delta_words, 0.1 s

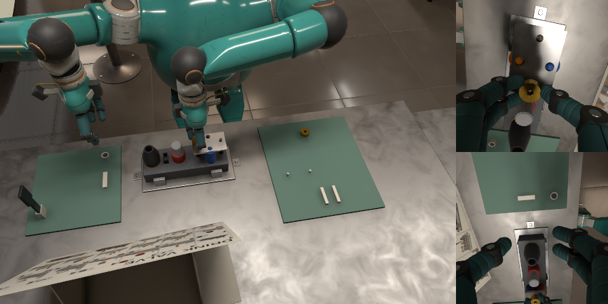R -292 615 493, 1 100 0, -14 0 99, 48, tips 0 -33 146, 12 32 146, -12 32 147. L -72 695 521, 0 100 0, 29 0 -96, 17, tips 0 17 146, 12 -17 147, -12 -17 146. Base. Camera 821, 1 82 57, 100 -1 0

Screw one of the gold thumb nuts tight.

R right 0 open 1t500500500i500499500m500500500 L left 1 cw 19 close 15t500491497i500508498m500506498 B500500500
